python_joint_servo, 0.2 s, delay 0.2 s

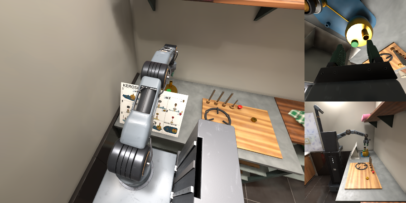R joints 92 61 49 0 70 -47, 42 -619 226, 0 0 -100, -71 -71 0, 58. Torso joints 595. Base. Head -75 52. Camera -41 94 836, 16 -59 -79, -97 -26 0
arm.servo_j([1.599, 1.072, 0.856, -0.002, 1.214, -0.814])
arm.gripper.move(0.058)
torso.move(0.595)
base.move(0.000, 0.000, 0.000)
head.move(-1.308, 0.909)

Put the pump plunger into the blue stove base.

arm.servo_j([1.681, 1.082, 0.840, 0.000, 1.219, -1.119])
head.move(-1.306, 0.909)
